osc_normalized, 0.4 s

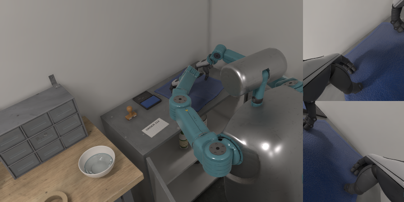R 713 -323 817, 1 0 -100, 99 13 1, 40, tips 15 19 125, 21 74 126, 4 74 125. L 684 -105 816, 2 -6 -100, -99 -12 -1, 40, tips 15 -19 124, 21 -74 125, 4 -75 125. Camera -230 709 1735, 66 -44 -61, -63 -77 -12

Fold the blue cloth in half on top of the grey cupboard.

[-0.001, 0.001, -0.006, 0.000, 0.000, 0.000, 0.48, -0.001, 0.036, 0.000, 0.000, -0.047, 0.000, 0.000, -0.043, -0.002, 0.000, 0.000, 0.000, 0.000, 0.000, 0.000, 0.38, -0.001, -0.027, 0.000, 0.000, 0.044, -0.001, 0.000, 0.032, -0.001]
